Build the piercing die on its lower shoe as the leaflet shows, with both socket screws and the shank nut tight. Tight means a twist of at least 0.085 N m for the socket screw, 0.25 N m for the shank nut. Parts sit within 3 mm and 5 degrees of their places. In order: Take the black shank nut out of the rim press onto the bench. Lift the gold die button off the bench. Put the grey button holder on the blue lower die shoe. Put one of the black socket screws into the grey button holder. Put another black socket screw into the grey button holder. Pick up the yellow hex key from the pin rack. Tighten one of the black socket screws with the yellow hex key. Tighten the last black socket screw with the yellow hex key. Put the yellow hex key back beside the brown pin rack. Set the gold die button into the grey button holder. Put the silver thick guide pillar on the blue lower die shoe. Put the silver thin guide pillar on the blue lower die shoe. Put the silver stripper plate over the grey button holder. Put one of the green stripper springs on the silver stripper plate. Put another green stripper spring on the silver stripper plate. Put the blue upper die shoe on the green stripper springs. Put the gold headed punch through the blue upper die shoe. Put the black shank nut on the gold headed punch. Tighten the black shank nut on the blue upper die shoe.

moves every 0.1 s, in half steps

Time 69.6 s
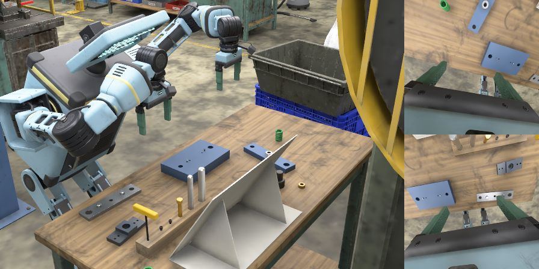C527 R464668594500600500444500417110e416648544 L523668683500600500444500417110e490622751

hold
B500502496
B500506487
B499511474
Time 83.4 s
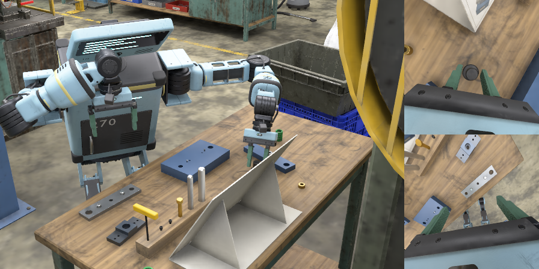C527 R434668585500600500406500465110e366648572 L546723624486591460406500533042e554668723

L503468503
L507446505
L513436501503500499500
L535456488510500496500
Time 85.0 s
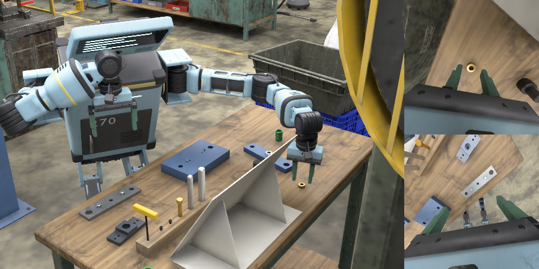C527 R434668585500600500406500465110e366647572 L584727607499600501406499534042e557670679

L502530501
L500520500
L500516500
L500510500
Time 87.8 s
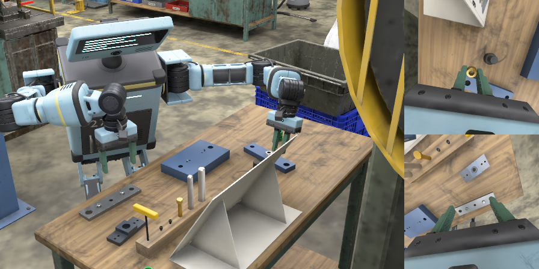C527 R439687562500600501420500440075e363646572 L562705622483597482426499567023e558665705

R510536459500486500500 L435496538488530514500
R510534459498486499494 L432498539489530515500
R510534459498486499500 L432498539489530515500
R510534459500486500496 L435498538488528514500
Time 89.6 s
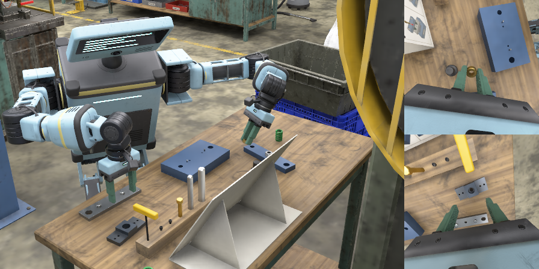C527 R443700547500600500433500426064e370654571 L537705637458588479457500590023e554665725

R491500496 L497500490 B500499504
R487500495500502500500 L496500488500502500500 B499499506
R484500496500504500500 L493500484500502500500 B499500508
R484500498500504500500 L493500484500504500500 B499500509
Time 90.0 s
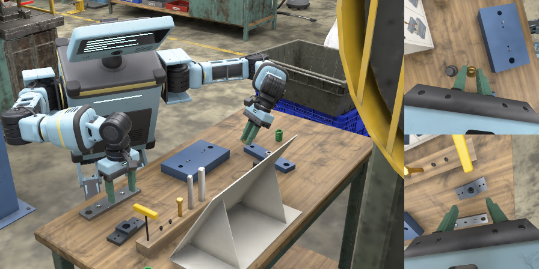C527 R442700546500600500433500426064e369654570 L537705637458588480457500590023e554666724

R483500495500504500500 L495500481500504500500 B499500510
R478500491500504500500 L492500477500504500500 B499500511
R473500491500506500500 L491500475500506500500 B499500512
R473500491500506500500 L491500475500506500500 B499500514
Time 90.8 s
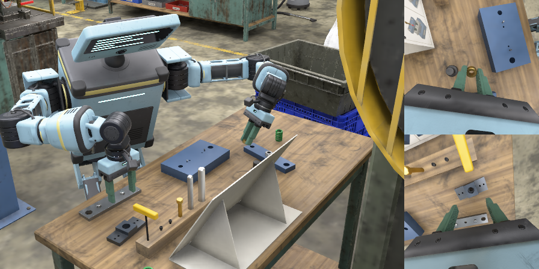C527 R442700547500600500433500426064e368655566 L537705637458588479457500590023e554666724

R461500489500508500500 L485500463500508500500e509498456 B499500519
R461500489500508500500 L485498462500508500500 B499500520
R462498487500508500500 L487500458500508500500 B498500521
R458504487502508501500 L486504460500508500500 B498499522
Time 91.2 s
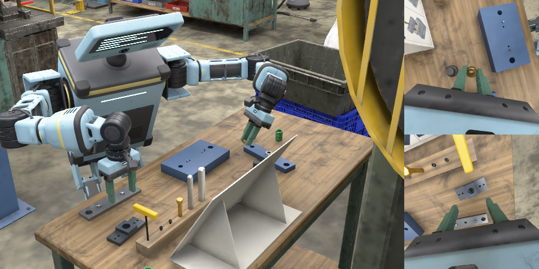C527 R442700546500600500433500426064e367654564 L537705636458588480457500590023e554666724

R455500488500510500500 L484498459498508499500 B498499522
R455500488500510500500 L484498455500510500500 B498500523
R456500486500510500500 L484500455500510500500 B498500523
R456500486500508500500 L484502455500508500500 B498499523
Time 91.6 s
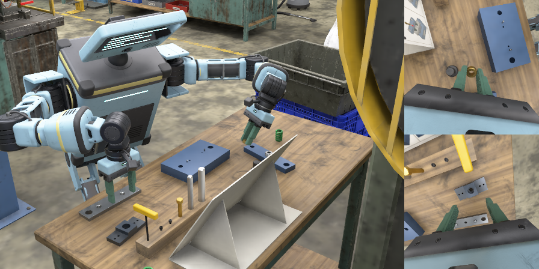C527 R442700546500600500432500426064e367654561 L537705636458588480457500590023e553667724

R454500486500510500500 L482500454500508500500e504494452 B498499524
R452500485500510500500 L482500454500510500500 B497500524
R453498487500510500500 L484498455498510499500 B497500524
R453496487500510500500 L484498455498510499500 B498500524
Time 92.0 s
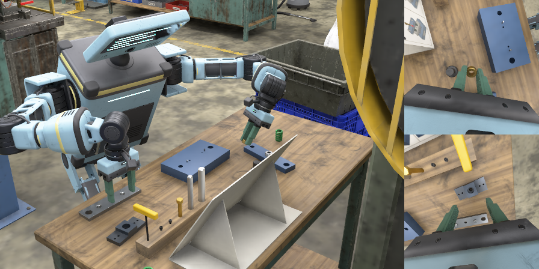C527 R442699547500600500432500426064e366656559 L537705637458588479457501590023e551666724

R451500487502510501500 L484500455500510500500 B498499525
R453502483502510501500 L483500452500510500500 B498499524
R454502486499508502500 L482500454500508500500 B498500524
R455500488499508502500 L483500456500508500500 B498500523
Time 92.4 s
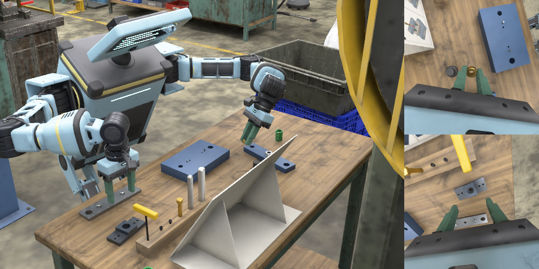C527 R442700546500600500433500426064e366657556 L537705636458588480457500590023e548667723

R457500489500510500500 L485500457500510500500 B498499523
R458500487500510500500 L485500457500510500500 B498499522
R458500487500508500500e461496506 L485500457500508500500e497492455 B498500522
R460500488500508500500 L486500460500508500500 B498500521
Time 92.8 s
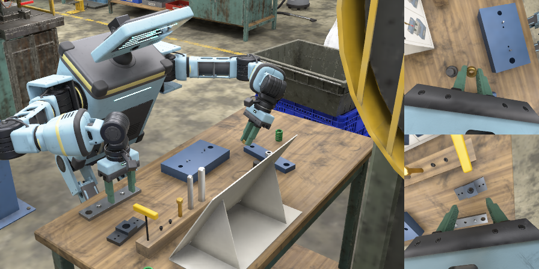C527 R442700546500600500433500426064e366657555 L537705636458588480457500590023e545666723

R461500489500508500500 L487498462498508499500 B498500520
R462500487500508500500 L487500462498508499500 B498500519
R463500489500508500500 L487500464500506500500 B498499518
R467500491500506500500 L488500467500506500500 B499499518
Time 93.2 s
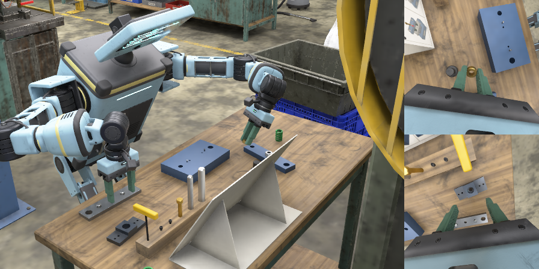C527 R442700546500600500432500426064e366658554 L537705636458588479457500590023e542666722

R470500490500506500500 L489500469500506500500 B499500517
R471500491500506500500 L491502470500506500500 B499500515
R474500494500506500500 L491502475500506500500 B498500514
R475500492500506500500 L490500477500506500500 B499500513
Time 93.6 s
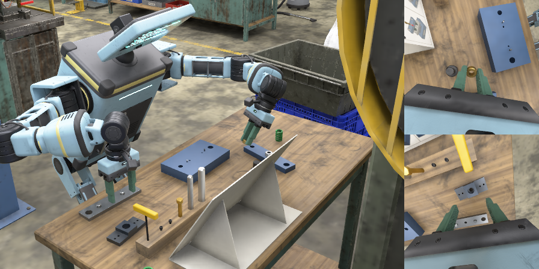C527 R442700547500600500433500426064e366659553 L537705637458588479457500590023e539666722

R477500493 L491498479500504500500 B499500511
R483500495502504501500 L493500480500504500500 B499500510
R484500496 L494500483 B499500509
R484500496499502502500 L495500487500502500500 B499499507
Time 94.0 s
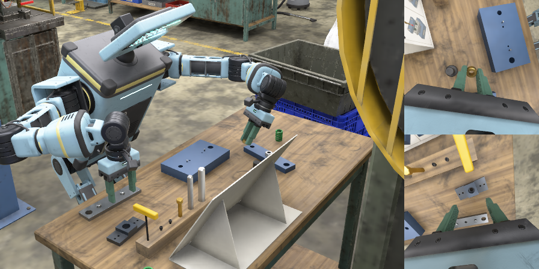C527 R442700547500600501433500426064e367660553 L537705637458588479457500590023e537666721

R489500495499502502500 L496500488500502500500 B499499506
R493500497500502500500 L497500490e497492490 B500500504
R494500498 L500500496500502500500 B500500503
L501500498
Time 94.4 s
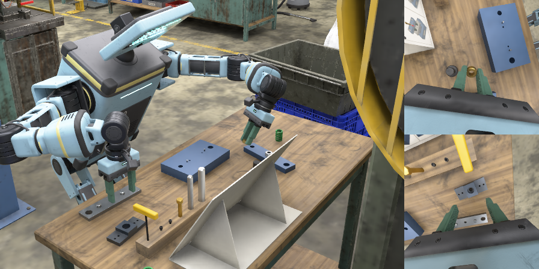C527 R442700546500600500433500426064e367660553 L537705637458588479457500590023e535665721

hold
hold
hold
R500502500500500500503
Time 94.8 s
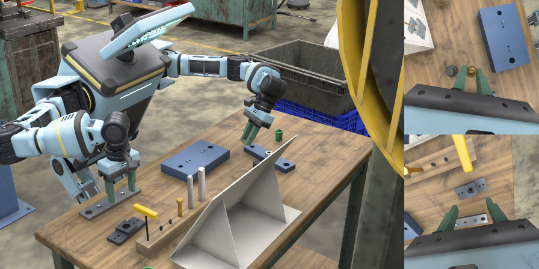C527 R442700546500600500433500426064e367660553 L537705637458588480457500590023e535665720

R500512500500498500500
R500524500500494500494
R502538501500490500500
R502552501500488500500
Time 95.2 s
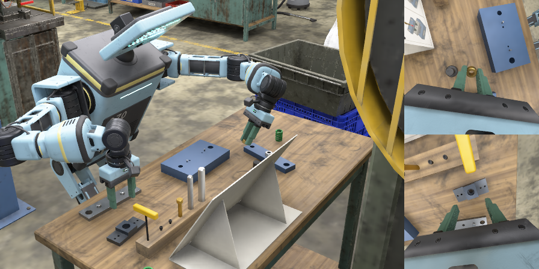C527 R442706546499600500437500422061e366661552 L537705637458588480457500590023e535665720

R503560499500486500500
R503560499500486500497
R503560499501488498507
R500558500499490497500
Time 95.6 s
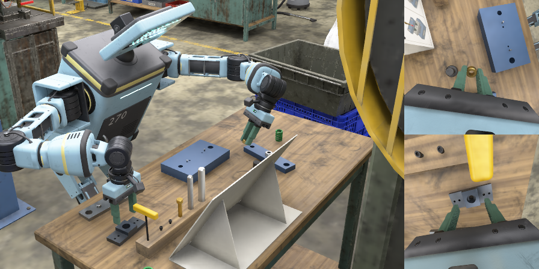C527 R443720546500600501445500416058e366665552 L537705637458588480457500590023e535665721

R500550500
R500542500
R499530502
R499520502
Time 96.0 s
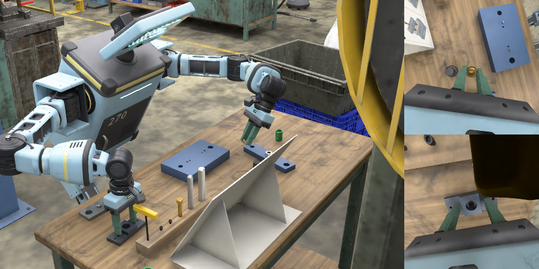C527 R443728547500600500446500416058e365668552 L537705637458588480457500590023e535665721

R500510500
hold
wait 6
R500500500500500500460
R500500500500500500460
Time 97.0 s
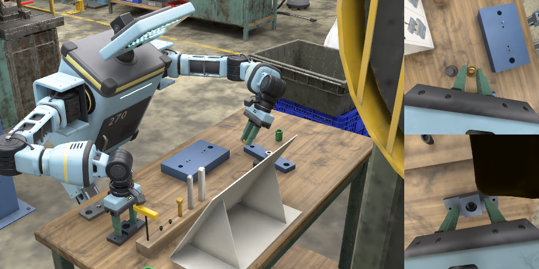C527 R443729546500600500446500416058e365668552 L537705637458588480457500590023e535665721

R500500500500500500460
R500500500500500500460
R500500500500500500490
R500500500500500500490
R500500500500500500490
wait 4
R498482499
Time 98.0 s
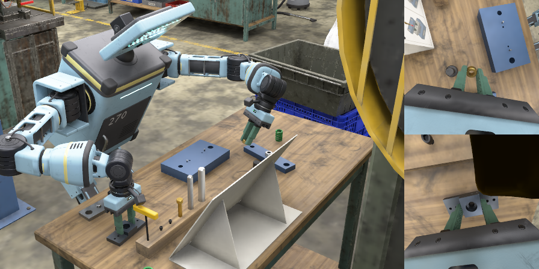C527 R443729546500600500446500416042e365668552 L537705637458588480457500590023e535665720

R499460502e500484500
R504430506500500500500
R507410516
R518422540
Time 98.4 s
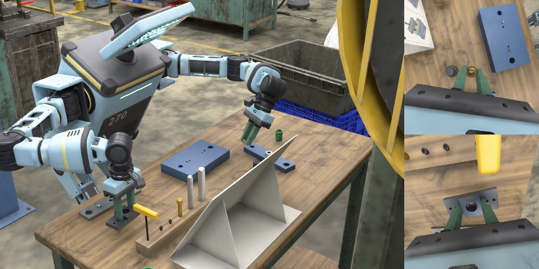C527 R444714549500600500446500416042e366664552 L537705636458588480457500590023e535665720

R533450563500502500500
R542476578
R542488582500502500500e550486494
R543494585
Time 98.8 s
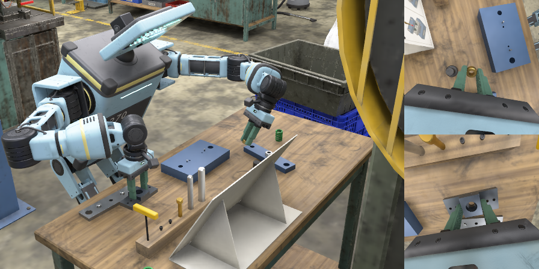C527 R453710566500600500445500417042e375662551 L537705636458588480457500590023e535665720

R541496584500502500500
R541498584
R543496585501502498500e569488505
R543494585
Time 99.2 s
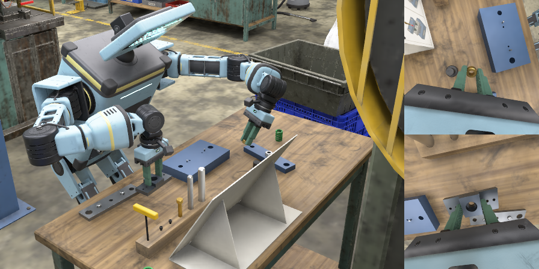C527 R462710585500600500443500418042e390660551 L537705636458588480457500590023e535666720

R541494584500502500500
R542496582
R544496583500502500500e582488522
R544496583
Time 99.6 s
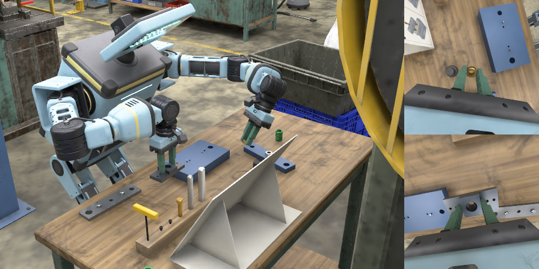C527 R472710603500600500442500418042e408658555 L537705636457588480457500590023e535666720

R541494584500502500500
R541494584e577490538
R541496586501502498500
R541496584501502498500
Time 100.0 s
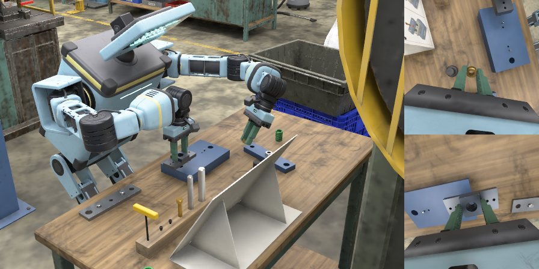C527 R480710619500600500441500419042e426656564 L537704636458588479457500590023e535665720

R541496584500502500500e571490553
R542494582500502500500
R541496579500502500500
R535508568
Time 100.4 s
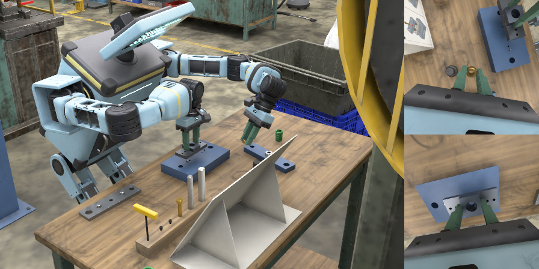C527 R489710638499600500440499420042e442655577 L537705637458588480457500590023e535665720

R526518552501502498500
R512524529
R503522510
R500510500
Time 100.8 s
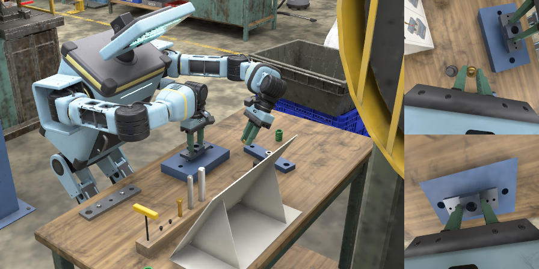C527 R493716645500600500439500421042e448658583 L537705636458588480457500590023e535665720

R499500497
hold
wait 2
R500498500
R500502500
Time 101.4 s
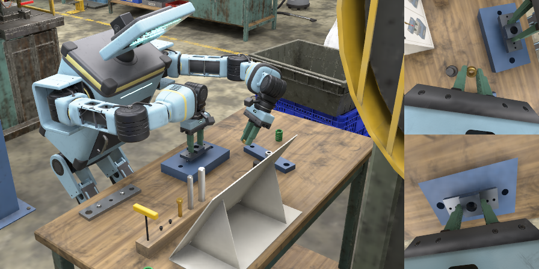C527 R493716645500600500439500421042e447659582 L537705637458588480457500590023e535665720

R500504500
R500504500
R499504502
R499504502
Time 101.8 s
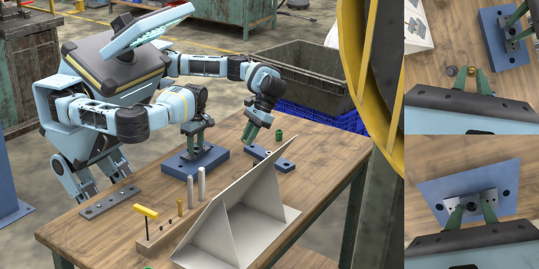C527 R493718645500600500439500421042e448660582 L537705637458588480457500590023e535665720

R500502500
R500502500e500496500
hold
hold
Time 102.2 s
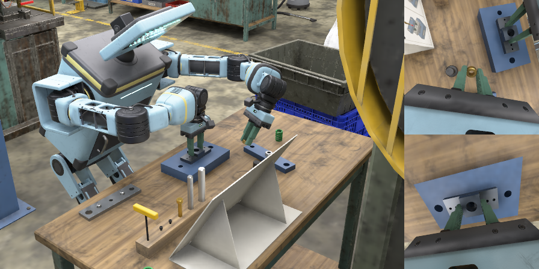C527 R493719645500600500439500421042e448660582 L537705637458588480457500590023e535666720

hold
R500498500
R500502500
R500502500
R498502499
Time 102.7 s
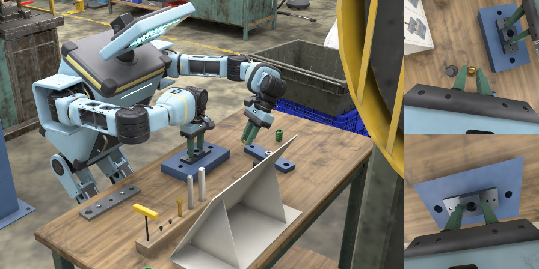C527 R493720645500600500439500421042e448660582 L537705637458588480457500590023e535665720

R498502499
R500504500
R500506500
R500508500
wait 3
R500502500
R500498500
hold
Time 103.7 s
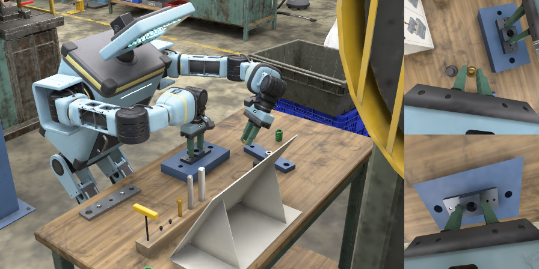C527 R493720645500600500439500421042e448660582 L537705637458588480457500590023e535666720

hold
R500502500500500500514
R500502500500500500512
hold
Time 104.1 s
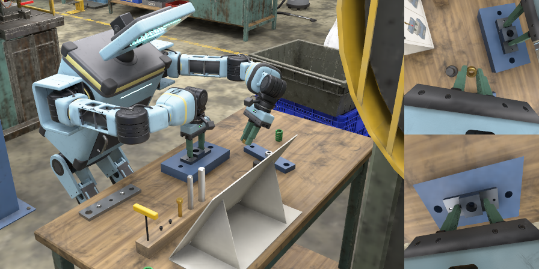C527 R493720645500600500439500421054e448661582 L537705637458588480457500590023e535665721

hold
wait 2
R500482500
R499460497
R496440490500502500500
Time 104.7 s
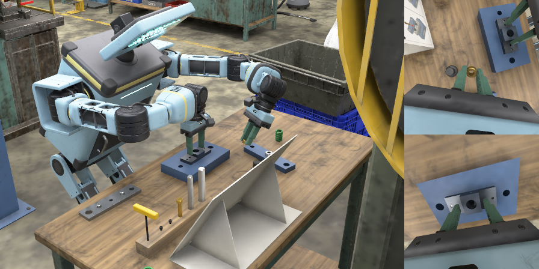C527 R493716645500600500439500421054e447658582 L537705637458588480457500590023e535665720

R491432479500508500497
R485450462500520500507
R480474444500530500497e460480460
R474488436501534503500
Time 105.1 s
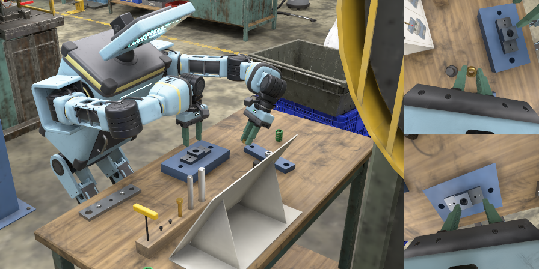C527 R490706638501600500431500428051e441653576 L537705637458588479457500590023e535665721

R474490431500534500494
R472492430500534500504
R472492430500534500506
R472492430499536502500
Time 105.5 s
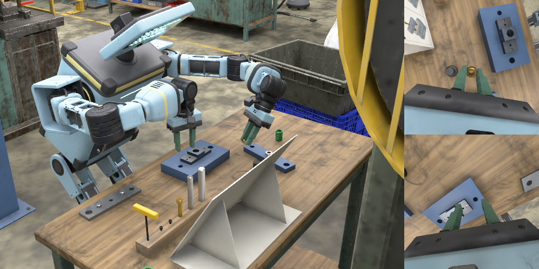C527 R484703621501600501413501451041e429652566 L537705637458588480457500590023e535665721

R472492430499536502497e443492466
R473492429500534500500
R473492429500534500497
R472494430499534502500
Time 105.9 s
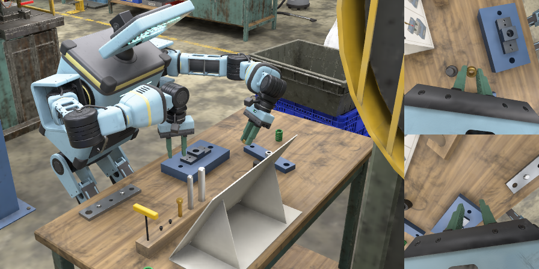C527 R477701605500600501403500476035e416652559 L537705637458588480457500590023e535665721

R474490431500534500497
R474492431500534500500
R475492429500536500497
R477492430498534499500
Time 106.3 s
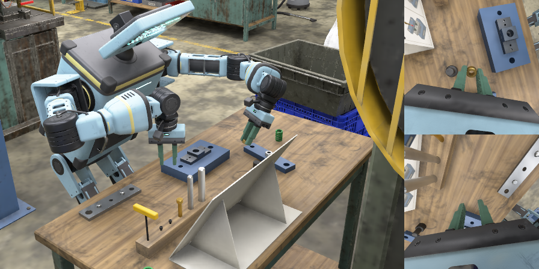C527 R472700592500600501400500500029e403653554 L537705637458588480457500590023e535665721

R478492433497534501497e454498490
R482494432499534502500
R490496429500534500500
R499500422500532500500
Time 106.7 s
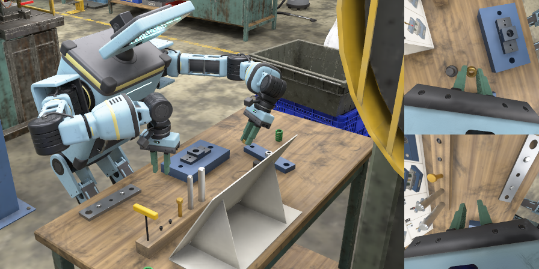C527 R468698574500600500404500529026e394653553 L537705637458588480457500590023e535665721

R509502415500532500497
R521504411500530500500
R529506413498528499500e520498504
R533518419498528499500
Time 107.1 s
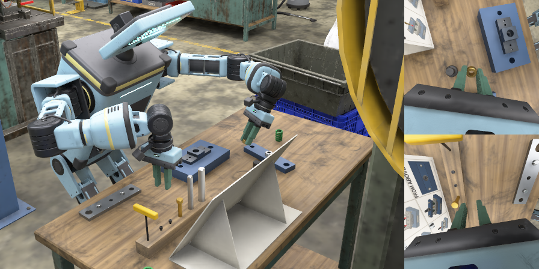C527 R471699555500600501414500551023e395654553 L537705636458588480457500590023e535665721

R531532429498526499500
R520548456498514499500
R508558481500504500503
R502548494
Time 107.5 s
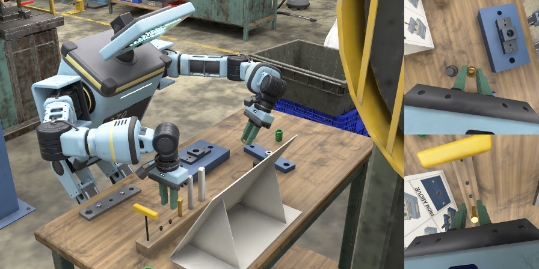C527 R476707545500600500421500561024e399658553 L537705637458588480457500590023e535665721

R501532498498500499495
R501516503
R499506502
hold
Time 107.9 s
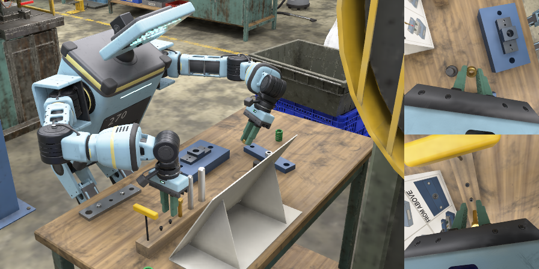C527 R476713544500600500421500561021e399660553 L537705637458588480457500590023e535665721

R500500500
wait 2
R500506500
R500512500
R500522500
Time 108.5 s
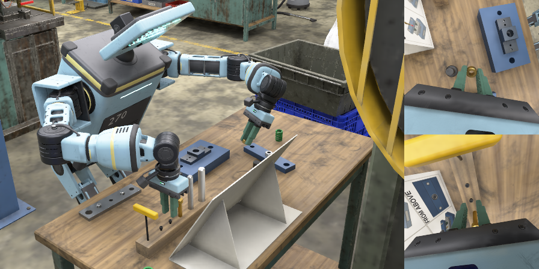C527 R476715544500600500421500561021e399660553 L537705637458588480457500590023e535665721

R501526498
R501524498
R500520500
R500516500
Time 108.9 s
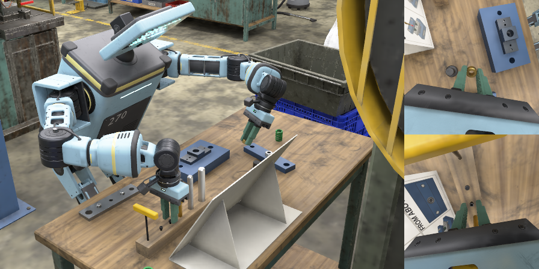C527 R476720544500600500421500561021e399663552 L537705637458588480457500590023e535665721

R500510500
hold
R500502500
hold
hold
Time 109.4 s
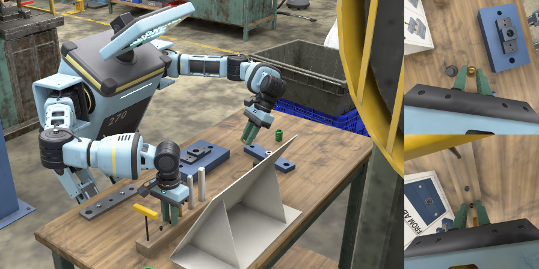C527 R476721544500600500421500561021e399663552 L537705637458588480457500590023e535665721

hold
R500500500500500500478
hold
hold
